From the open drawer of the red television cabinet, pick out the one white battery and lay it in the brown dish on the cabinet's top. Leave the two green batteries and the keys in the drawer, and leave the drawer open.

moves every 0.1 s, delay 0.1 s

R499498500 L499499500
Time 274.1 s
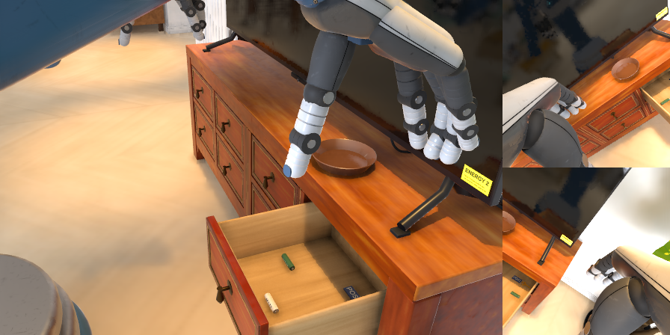C530 R530558357500600500594500535136t521485675i530648677m506649678r482650673l460647646e430519263 L450560496500600500406500465137t521515675i530352677m506351678r482350673l460353646e360574541

Ri499500500m500498500
Ri497500500m500473498r500485502l500497502
Ri494500500m501437479r501441491l502469509 L499499501
Ri493500499m502422446r502416458l509424494
R498499501m503444439r503428424l511413455
Rm502476456r501467433l506445432
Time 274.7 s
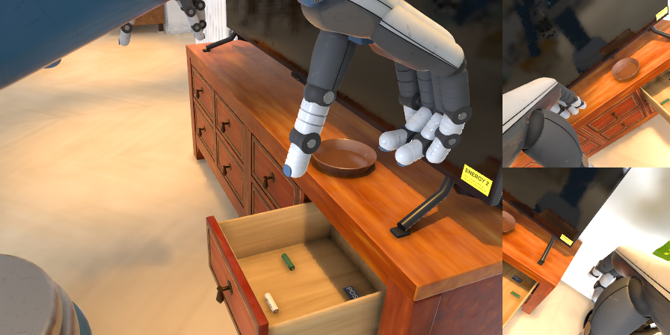C530 R530558357500600500594500535103t521484675i523646677m507573641r484574648l466589650e430519263 L450560496500600500406500465137t521515675i530352677m506351678r482350673l460353646e360574541

Rm501495483r501494464l502484451
Rm500498491l501501481
Ri499501500m500500493r501500498l501501494
R498504504500499500500t500503501i499498500l501501495
R497512510500497501500t500507501i500494500l500501496
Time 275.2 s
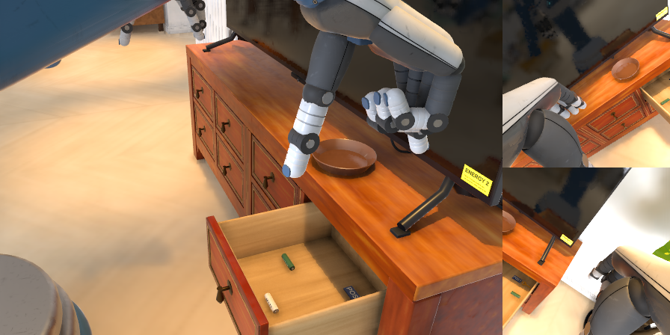C530 R530558357500600500594500535097t521484675i521644678m509562606r486557595l470555587e430519263 L450560496500600500406500465137t521515675i530352677m506351678r482350673l460353646e360574541

R495523517500494502500t500510501i500491500
R493530524501491502500t500511501i500491500
R491536528501488503500t500510500i500490500
R490539530501485503500t500510500i500490500
R490541530501483504500t500511500i500489500
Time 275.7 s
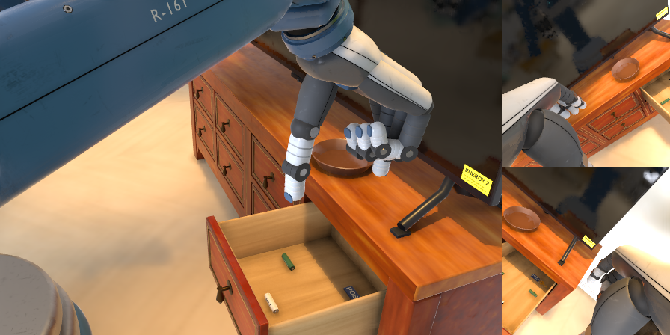C530 R526574369495600500586505550074t522500677i521629678m509562605r486557594l469555585e433527268 L450560496500600500406500465137t521515675i530352677m506351678r482350673l460353646e360574541

R490540529502483504500t500511500i500490500
R492538528502483504500t500511500i500489500
R492538527501483504500t500510500i500489494
R492538528501483504500t500509499i500489488
R490540529502483505500t500509494i501490483
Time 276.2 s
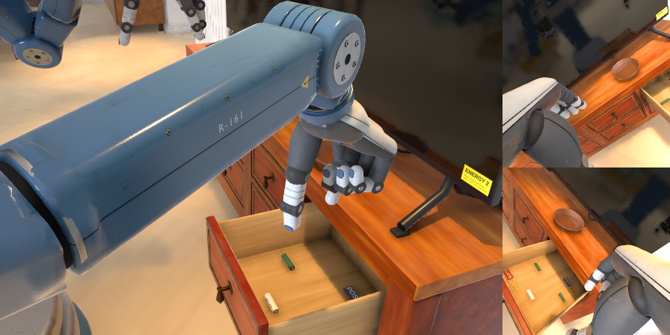C530 R522596384486599498565510575048t522516677i521610675m509562605r486557594l469555585e437540279 L450560496500600500406500465137t521515675i530352677m506351678r482350673l460353646e360574541

R489540531502484504500t500510486i502492484
R489542532501486503500t500509484i501497491
R490543532501489502500t500503491i501498496
R489543531501493501500t501504491
R489543529500497500500t501503497i500499500
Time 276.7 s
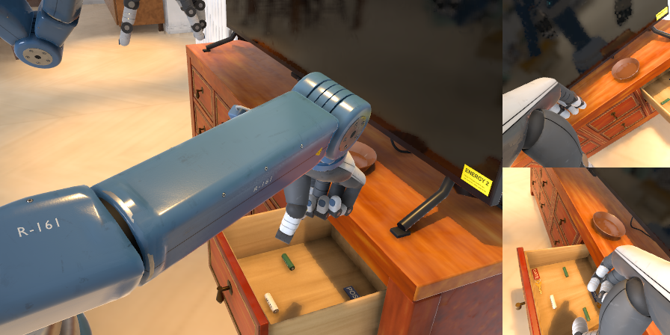C530 R516619400479598496542513590031t522529661i523601657m509562605r486557594l469555585e442553296 L450560496500600500406500465137t521515675i530352677m506351678r482350673l460353646e360574541

R491543528t500505498i500497499m500500498r500501498l501500498
R491544527t500500499i500499500m501500500r500500499l501500500
R491546525t500500499m500500501
R492544519t501503498i501497499m500500499r500500499l500500499
R495539512t501501498i500501500m500500501r500500501l500500501
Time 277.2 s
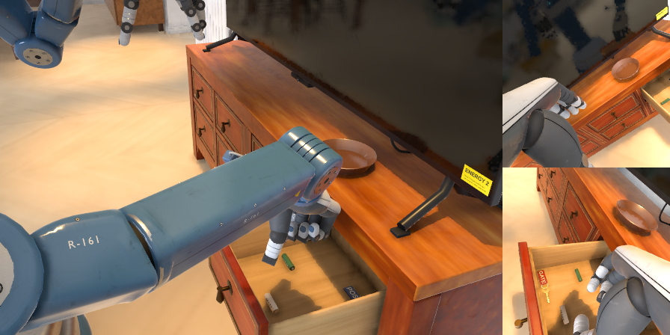C530 R511644415478597495540514591027t523532657i524599656m509562605r486557593l470555585e441565310 L450560496500600500406500465137t521515675i530352677m506351678r482350673l460353646e360574541

R497530506l500500501
R498523502m500500501r500500501l500500501
R500513500
R500505499
hold
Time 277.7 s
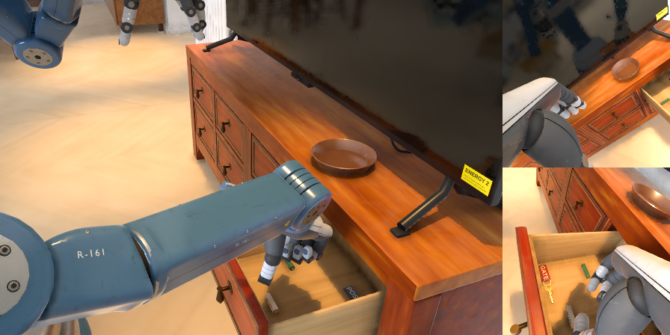C530 R511658417479598495540513591026t524533655i524600656m509562606r486557594l469555585e438570317 L450560496500600500406500465137t521515675i530352677m506351678r482350673l460353646e360574541

hold
hold
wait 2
R499497500
hold
hold
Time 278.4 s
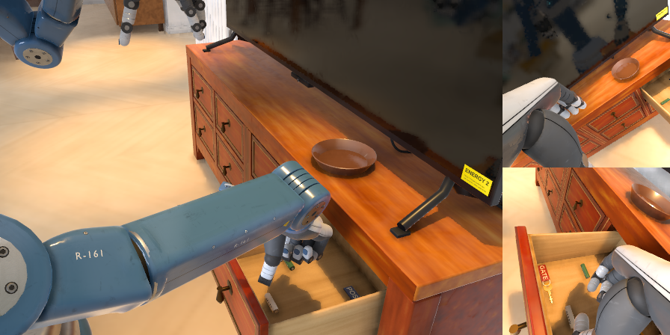C530 R511657417479598495541513590026t524533655i524600656m509562606r486557594l469555585e438570316 L450560496500600500406500465137t521515675i530352677m506351678r482350673l460353646e360574541

hold
R500508499499499498500
R499517499498499495500
R497526499497499491500
R497531499496499488500
